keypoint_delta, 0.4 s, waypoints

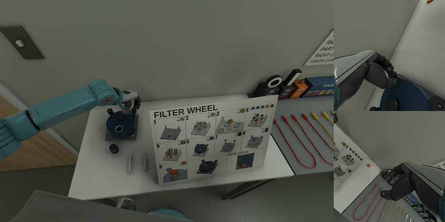R 507 277 259, 0 100 0, -21 0 98, 34, tips 15 22 125, 24 72 125, 6 71 125. L -155 551 438, 0 100 -1, -43 -1 -90, 27, tips 15 -26 125, 24 -68 125, 6 -68 126. Base. Head 10 52. Camera 620, 0 79 61, 100 0 0

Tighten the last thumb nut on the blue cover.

R500500500t500500500i500500500m500500500 L501500500540500497460499507t500501500i500500500m500500500 B500500500
